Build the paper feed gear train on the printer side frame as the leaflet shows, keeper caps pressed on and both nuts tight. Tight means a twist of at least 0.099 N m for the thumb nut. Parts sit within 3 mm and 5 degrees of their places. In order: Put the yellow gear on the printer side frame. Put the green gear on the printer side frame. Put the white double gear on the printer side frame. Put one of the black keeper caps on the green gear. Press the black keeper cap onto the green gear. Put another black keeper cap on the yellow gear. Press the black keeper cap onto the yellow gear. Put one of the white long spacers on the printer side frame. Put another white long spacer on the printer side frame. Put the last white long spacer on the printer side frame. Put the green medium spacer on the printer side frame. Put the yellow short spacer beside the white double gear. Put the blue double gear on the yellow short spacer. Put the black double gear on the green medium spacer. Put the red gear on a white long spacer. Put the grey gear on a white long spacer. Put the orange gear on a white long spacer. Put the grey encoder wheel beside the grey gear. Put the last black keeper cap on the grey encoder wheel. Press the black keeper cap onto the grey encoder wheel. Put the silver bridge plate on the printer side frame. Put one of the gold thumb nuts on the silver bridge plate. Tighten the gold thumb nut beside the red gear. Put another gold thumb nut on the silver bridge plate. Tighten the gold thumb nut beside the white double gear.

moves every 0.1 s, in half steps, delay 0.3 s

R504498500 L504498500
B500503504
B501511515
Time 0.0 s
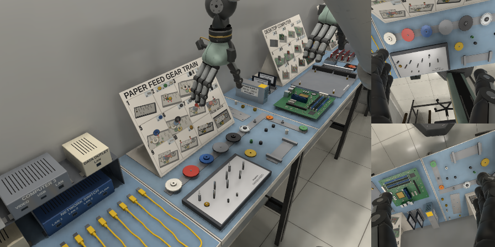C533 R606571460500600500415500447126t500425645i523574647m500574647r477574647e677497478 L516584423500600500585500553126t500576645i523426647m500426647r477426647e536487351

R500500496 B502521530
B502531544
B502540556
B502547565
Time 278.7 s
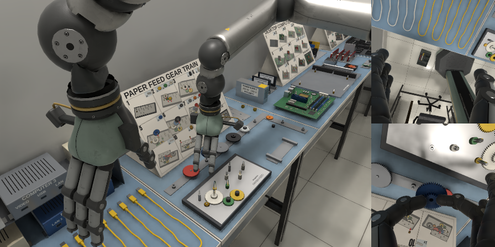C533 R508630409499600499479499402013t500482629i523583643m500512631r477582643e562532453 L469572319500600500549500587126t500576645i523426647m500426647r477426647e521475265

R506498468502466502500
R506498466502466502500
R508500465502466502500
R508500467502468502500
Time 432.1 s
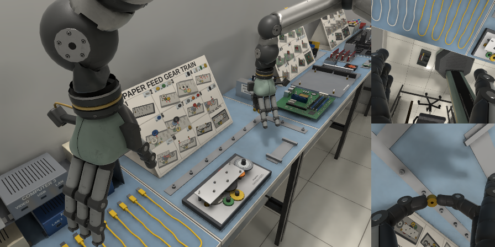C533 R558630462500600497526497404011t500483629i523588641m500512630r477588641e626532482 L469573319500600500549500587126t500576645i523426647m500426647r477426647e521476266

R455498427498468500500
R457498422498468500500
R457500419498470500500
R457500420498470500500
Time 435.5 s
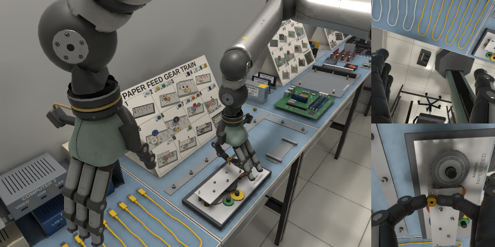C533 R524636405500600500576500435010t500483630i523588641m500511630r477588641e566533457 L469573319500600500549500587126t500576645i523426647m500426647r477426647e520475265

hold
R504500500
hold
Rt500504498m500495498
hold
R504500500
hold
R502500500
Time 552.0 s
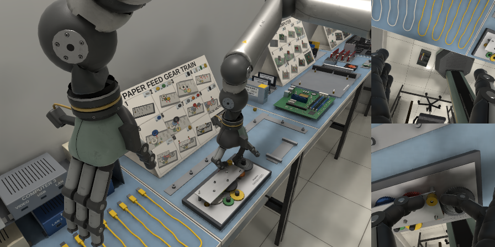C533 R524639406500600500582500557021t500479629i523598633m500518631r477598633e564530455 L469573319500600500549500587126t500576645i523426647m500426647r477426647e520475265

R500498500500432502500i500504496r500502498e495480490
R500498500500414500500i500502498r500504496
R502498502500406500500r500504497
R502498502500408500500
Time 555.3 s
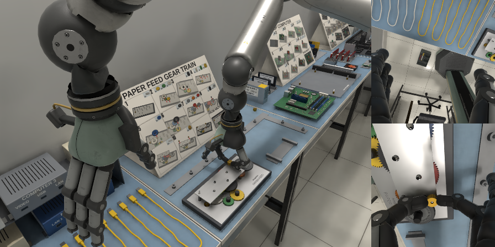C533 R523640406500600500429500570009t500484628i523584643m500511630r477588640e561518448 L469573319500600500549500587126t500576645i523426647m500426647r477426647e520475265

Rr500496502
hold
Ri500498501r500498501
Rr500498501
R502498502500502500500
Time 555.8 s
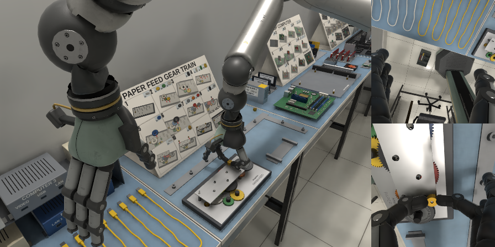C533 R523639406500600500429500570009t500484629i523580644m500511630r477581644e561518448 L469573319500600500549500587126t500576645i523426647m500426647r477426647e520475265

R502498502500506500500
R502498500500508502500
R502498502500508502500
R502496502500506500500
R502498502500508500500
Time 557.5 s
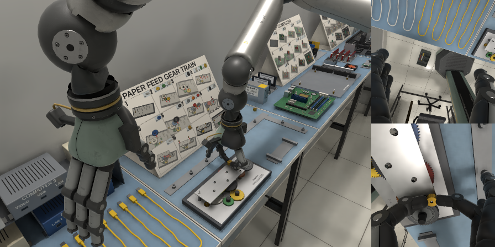C533 R523639406500600501444500583009t500484629i523578645m500511630r477580645e562519448 L469573319500600500549500587126t500576645i523426647m500426647r477426647e520475265

R502498502500510500500
R502498502500508500500
R502500502500508500500
R502500500500508500500
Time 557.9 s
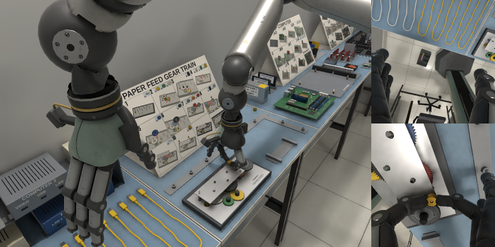C533 R523639406500600500450500587009t500484629i523578645m500511630r477580645e562520449 L469573319500600500549500587126t500576645i523426647m500426647r477426647e520475265

R502498500500506500500
R502498500500504500500
R502498500500504500500
hold
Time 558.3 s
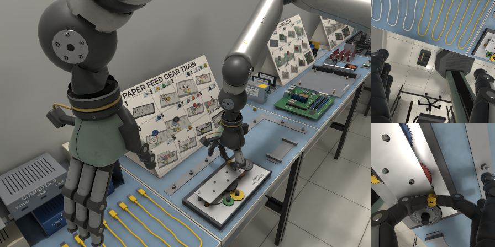C533 R523639406500600500455500589009t500484629i523578645m500511630r477580645e562520449 L469573319500600500549500587126t500576645i523426647m500426647r477426647e520475265

R502498500500504500500
hold
hold
R502498502498502500500
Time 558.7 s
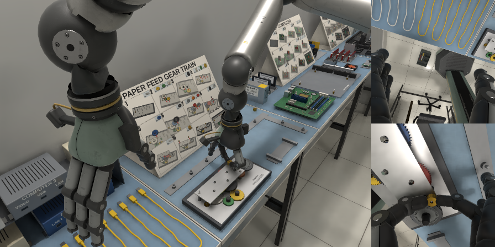C533 R523639406500600500457500590009t500484629i523578645m500511630r477580645e562520449 L469573319500600500549500587126t500576645i523426647m500426647r477426647e520475265

R502498502500504500500
R502498502500504500500
hold
R502498502500504502500
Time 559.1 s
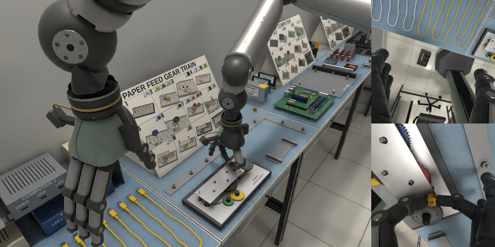C533 R523639406500600500458500591009t500484629i523578645m500511630r477580645e562521450 L469573319500600500549500587126t500576645i523426647m500426647r477426647e520475265

R502498502500506502500t500509495m500488494
R502498502500506500500
R502498500500508500500
R502498500500508500500
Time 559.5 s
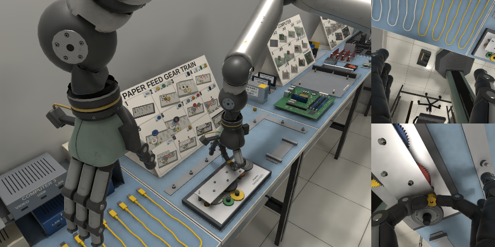C533 R523639406500600500461500592009t500484629i523578645m500511630r477580645e562521450 L469573319500600500549500587126t500576645i523426647m500426647r477426647e520475265

R502498502500508500500
R502498502500508500500
R502498502500510500500
R502498502500508500500
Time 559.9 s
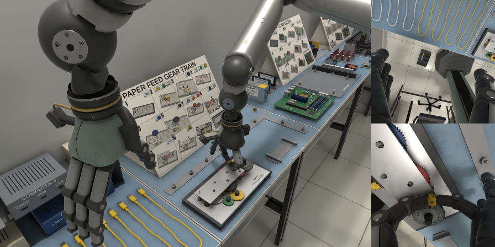C533 R523639406500600500466500594009t500484629i523578645m500511630r477580645e562521450 L469573319500600500549500587126t500576645i523426647m500426647r477426647e520475265

R502498502500508500500
R502498502498508500500
R502498502498510500500
R502498502500510500500
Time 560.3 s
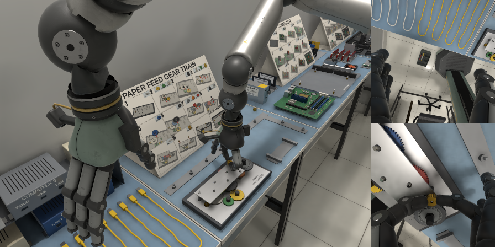C533 R523639406500600501472499596009t500484629i523578645m500511630r477580645e562522450 L469573319500600500549500587126t500576645i523426647m500426647r477426647e520475265

R502500502500508500500
R502500502500508500500
R502498502500508500500
R502498502500508500500
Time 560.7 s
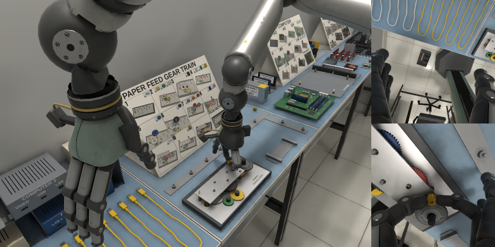C533 R523639406500600500478500598009t500484629i523578645m500511630r477580645e562522451 L469573319500600500549500587126t500576645i523426647m500426647r477426647e520475265

R502498502500508500500
hold
R502498502500504500500
hold
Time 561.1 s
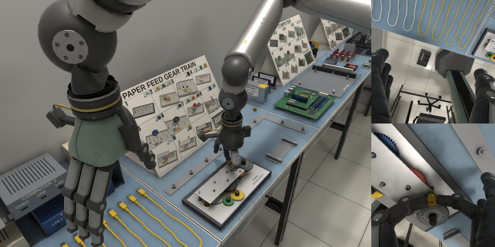C533 R523639406500600500483500599009t500484629i523578645m500511630r477580645e563523451 L469573319500600500549500587126t500576645i523426647m500426647r477426647e520475265

hold
R502498502498504500500
hold
R502498502500504500500
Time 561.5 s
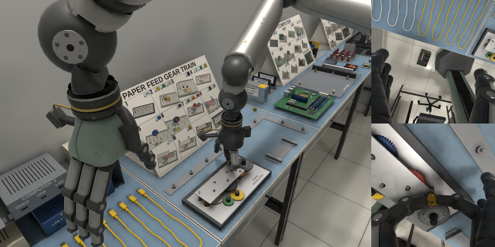C533 R523639406500600501485499599009t500484629i523578645m500511630r477580645e562523451 L469573319500600500549500587126t500576645i523426647m500426647r477426647e520475265

hold
R502498502500502502500
R502498502500504502500
hold
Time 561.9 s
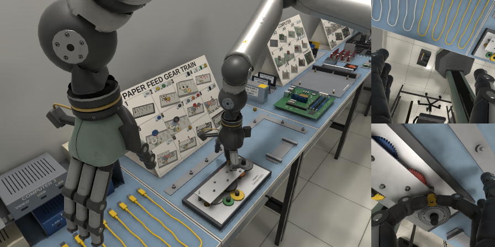C533 R523639406500600500488500599009t500484629i523578645m500511630r477580645e563523451 L469573319500600500549500587126t500576645i523426647m500426647r477426647e520475265

R502498502500504500500
R502498502500506500500
R502498502500508500500
R502498502498510500500
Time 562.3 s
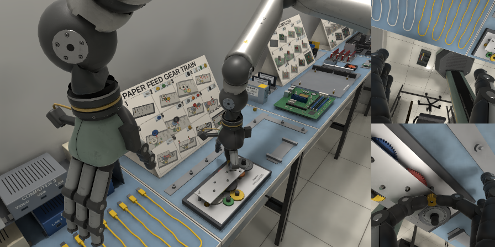C533 R523639406500600501490499599009t500484629i523578645m500511630r477580645e563523451 L469573319500600500549500587126t500576645i523426647m500426647r477426647e520475265

R502498502498510500500
R502498502500508500500
R502498502500508500500
R502498502500508500500
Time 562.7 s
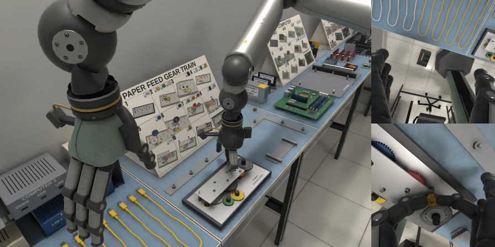C533 R523639406500600500495500600009t500484629i523578645m500511630r477580645e563523452 L469573319500600500549500587126t500576645i523426647m500426647r477426647e520475265

R502498502500510500500
R502498502500508500500
R502498502500508500500
R502498502500508500500
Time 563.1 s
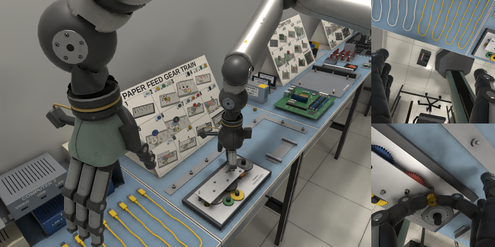C533 R523639406500600500501500600009t500484629i523578645m500511630r477580645e563524452 L469573319500600500549500587126t500576645i523426647m500426647r477426647e520475265

R502498500498510500500
R502498500498510500500
R504498500500508500500
R504498500500508500500
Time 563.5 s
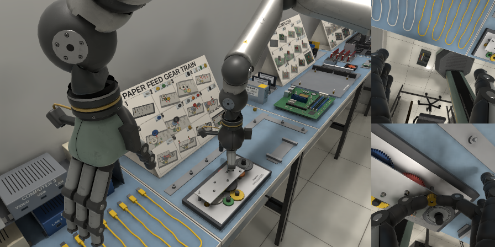C533 R523639406500600501507499600009t500484629i523578645m500511630r477580645e563524452 L469573319500600500549500587126t500576645i523426647m500426647r477426647e520475265

R502500502500508500500
R502500502500510500500
R502498502500510500500
R502500502500508500500
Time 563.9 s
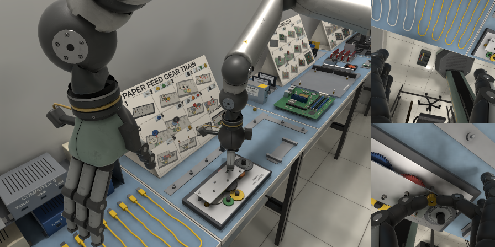C533 R524639406500600500513500599009t500484629i523578645m500511630r477580645e563525452 L469573319500600500549500587126t500576645i523426647m500426647r477426647e520475265

R502500502500508500500
R502498502500510500500
R502498502498508500500
hold
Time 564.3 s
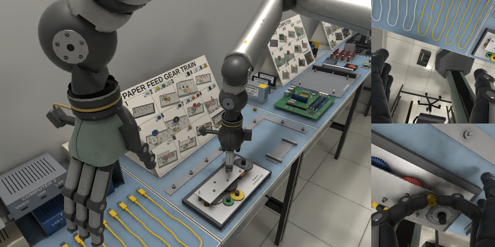C533 R524639406500600501519499598009t500484629i523578645m500511630r477580645e563525452 L469573319500600500549500587126t500576645i523426647m500426647r477426647e520475265

R502498502500504500500
hold
R502498500500504500500
hold
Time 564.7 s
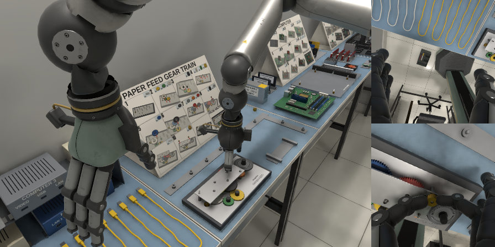C533 R523639406500600500523500597010t500484629i523578645m500511630r477580645e563526453 L469573319500600500549500587126t500576645i523426647m500426647r477426647e520475265

R504498502498504500500
R504498502498508500500
hold
hold
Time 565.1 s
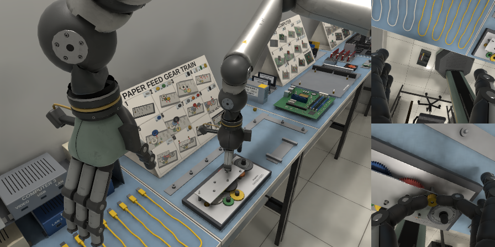C533 R523639406500600500525500597010t500484629i523578645m500511630r477580645e563526453 L469573319500600500549500587126t500576645i523426647m500426647r477426647e520475265

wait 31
Rt500511493m500484490
Rt500512493m500483489
hold
hold
hold
R504498500500502502500
R504498500500504502500
R504498500500506500500
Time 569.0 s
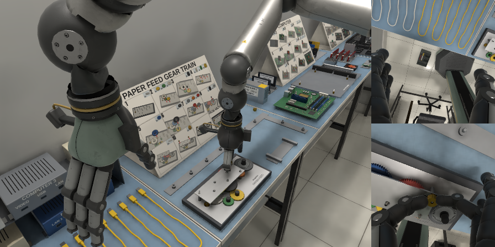C533 R523639406500600500528500596009t500484629i523578645m500511630r477580645e564526453 L468573319500600500549500587126t500576645i523426647m500426647r477426647e520475265

R504498500500508500500
R504498500500508500500
R506498500500508500500e500498498
R506498500500508500500e500498498
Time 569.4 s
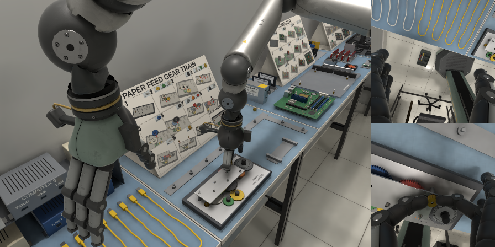C533 R523639406500600500531500595009t500484629i523578645m500511630r477580645e564526453 L469573319500600500549500587126t500576645i523426647m500426647r477426647e520475265

R508498500500508500500
R508498498500508500500
R508498498500508500500
R508498500500508500500
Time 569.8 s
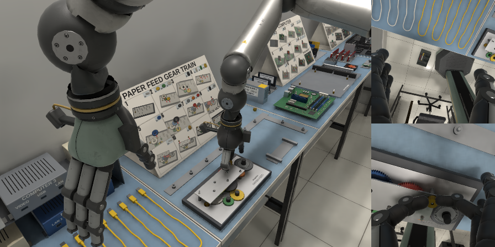C533 R523639406500600500538500593008t500485629i523578645m500510630r477580645e564526453 L468573319500600500549500587126t500576645i523426647m500426647r477426647e521476265

R508498500498508500500
R508498498500508500500
R508498500500508500500
R508498500500508500500
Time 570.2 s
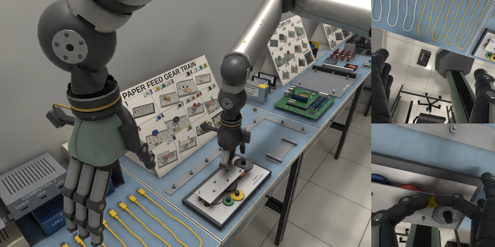C533 R523639406500600500543500590008t500485628i523578645m500510630r477580645e563526453 L468573319500600500549500587126t500576645i523426647m500426647r477426647e521476265

R510498497500508500500
R510498497500506500500
R510498497500508500500
R510498497500508500500
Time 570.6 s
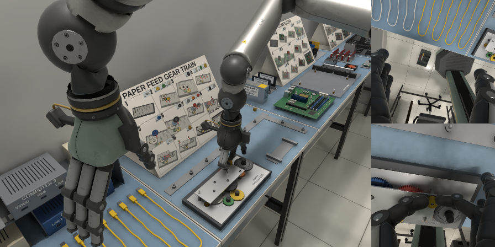C533 R523639406500600500548500588008t500485628i523578645m500510630r477580645e564527453 L468573319500600500549500587126t500576645i523426647m500426647r477426647e521476265

R510498495500508500500
R510498495498506500500
R510498495498504500500
hold
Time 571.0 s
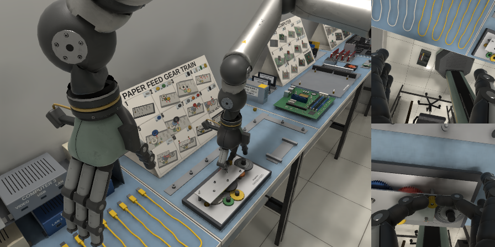C533 R523639406500600501554500584008t500485628i523578645m500510630r477580645e564527454 L468573319500600500549500587126t500576645i523426647m500426647r477426647e521476265

hold
hold
hold
hold
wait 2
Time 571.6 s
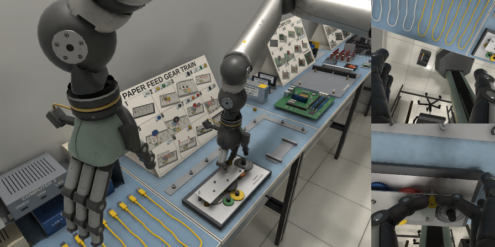C533 R523639406500600500556500583008t500485628i523578645m500511630r477580645e564528454 L468573319500600500549500587126t500576645i523426647m500426647r477426647e521476265

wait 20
R504498500
hold
hold
hold
R502498500
hold
R504498500
